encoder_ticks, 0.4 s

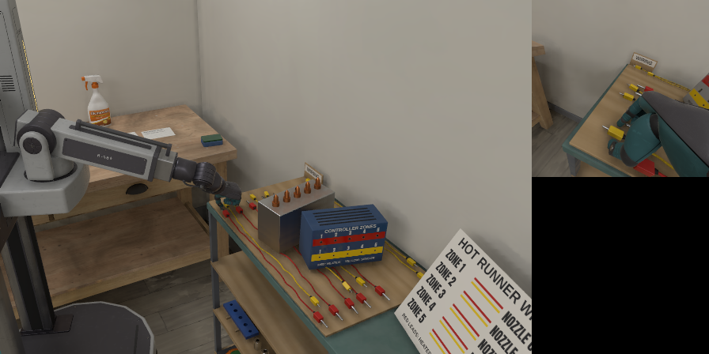R joints 7 73 34 41 -52 -40, 615 53 874, -11 32 -94, 94 34 0, 10, tips 15 27 122, 15 68 123, 6 36 87, -8 31 78, -18 32 70. Torso joints 704. Base. Camera 514 -1585 1884, 13 87 -48, 99 -14 1
2131,2884,34,2512,1451,1590,10,15,27,122,15,68,123,6,36,87,-8,31,78,-18,32,70,704,0,0,2048

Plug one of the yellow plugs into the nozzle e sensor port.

2132,2884,34,2512,1451,1589,3,15,31,122,15,64,122,6,36,87,-8,31,78,-18,32,71,704,0,0,2048
